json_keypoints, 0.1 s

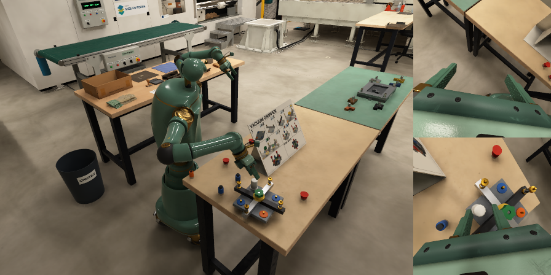R 458 -488 131, 48 -7 -88, 43 -85 30, 44. L 369 435 277, 61 -10 -79, -17 -99 0, 110. Base. Camera 346 -1427 953, -9 83 -55, 100 8 -5
{"right": {"points": [400.6, -479.8, 236.4, 444.4, -460.9, 121.8, 471.8, -515.3, 141.0]}, "left": {"points": [295.8, 448.0, 372.0, 357.5, 371.4, 277.4, 379.9, 499.5, 277.6]}, "base": [0.0, 0.0, 0.000]}

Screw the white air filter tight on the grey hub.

{"right": {"points": [409.9, -481.5, 242.6, 437.7, -466.4, 122.6, 478.3, -510.4, 143.2]}, "left": {"points": [296.1, 448.0, 371.9, 357.8, 371.4, 277.3, 380.1, 499.5, 277.5]}, "base": [0.2, 0.0, 0.000]}
